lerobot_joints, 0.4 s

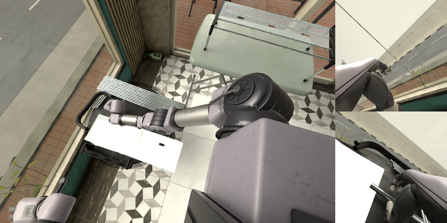R joints 31 -3 32 -21 -29 28, 625 -262 581, 0 0 -100, 98 -22 0, 12, tips 16 28 108, 23 65 110, 5 44 74, -11 40 66, -27 38 59. L joints 15 0 101 153 61 -161, 620 236 816, 32 27 -91, -87 -30 -39, 96, tips 15 12 123, 26 -105 124, 5 -106 125, -16 -106 122, -40 -102 103. Torso joints 377. Camera 177 -53 1464, 11 -35 -93, -95 -30 0
{"right_j1.pos": 31.5, "right_j2.pos": -2.5, "right_j3.pos": 32.1, "right_j4.pos": -21.1, "right_j5.pos": -28.8, "right_j6.pos": 28.5, "right_grip.pos": 12, "right_thumb_x.pos": 15.6, "right_thumb_y.pos": 27.8, "right_thumb_z.pos": 108.0, "right_index_x.pos": 22.5, "right_index_y.pos": 65.1, "right_index_z.pos": 109.7, "right_middle_x.pos": 5.0, "right_middle_y.pos": 43.7, "right_middle_z.pos": 74.2, "right_ring_x.pos": -11.3, "right_ring_y.pos": 40.2, "right_ring_z.pos": 65.9, "right_little_x.pos": -27.1, "right_little_y.pos": 37.7, "right_little_z.pos": 59.3, "left_j1.pos": 15.0, "left_j2.pos": -0.4, "left_j3.pos": 100.5, "left_j4.pos": 152.6, "left_j5.pos": 60.6, "left_j6.pos": -161.2, "left_grip.pos": 100, "left_thumb_x.pos": 15.0, "left_thumb_y.pos": 12.0, "left_thumb_z.pos": 123.1, "left_index_x.pos": 25.9, "left_index_y.pos": -105.4, "left_index_z.pos": 124.4, "left_middle_x.pos": 5.0, "left_middle_y.pos": -106.2, "left_middle_z.pos": 125.3, "left_ring_x.pos": -16.1, "left_ring_y.pos": -106.3, "left_ring_z.pos": 121.7, "left_little_x.pos": -39.7, "left_little_y.pos": -102.0, "left_little_z.pos": 103.2, "t1.pos": 376.8}

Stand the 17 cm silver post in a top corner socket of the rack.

{"right_j1.pos": 32.0, "right_j2.pos": -2.5, "right_j3.pos": 30.4, "right_j4.pos": -21.8, "right_j5.pos": -27.8, "right_j6.pos": 29.3, "right_grip.pos": 12, "right_thumb_x.pos": 15.7, "right_thumb_y.pos": 28.7, "right_thumb_z.pos": 107.4, "right_index_x.pos": 23.2, "right_index_y.pos": 65.0, "right_index_z.pos": 109.0, "right_middle_x.pos": 5.0, "right_middle_y.pos": 43.7, "right_middle_z.pos": 74.2, "right_ring_x.pos": -11.3, "right_ring_y.pos": 40.2, "right_ring_z.pos": 66.0, "right_little_x.pos": -27.1, "right_little_y.pos": 37.7, "right_little_z.pos": 59.4, "left_j1.pos": 15.0, "left_j2.pos": -0.4, "left_j3.pos": 100.5, "left_j4.pos": 152.6, "left_j5.pos": 60.6, "left_j6.pos": -161.2, "left_grip.pos": 100, "left_thumb_x.pos": 15.0, "left_thumb_y.pos": 12.0, "left_thumb_z.pos": 123.1, "left_index_x.pos": 25.9, "left_index_y.pos": -105.4, "left_index_z.pos": 124.4, "left_middle_x.pos": 5.0, "left_middle_y.pos": -106.2, "left_middle_z.pos": 125.3, "left_ring_x.pos": -16.1, "left_ring_y.pos": -106.3, "left_ring_z.pos": 121.7, "left_little_x.pos": -39.7, "left_little_y.pos": -102.0, "left_little_z.pos": 103.2, "t1.pos": 376.8}
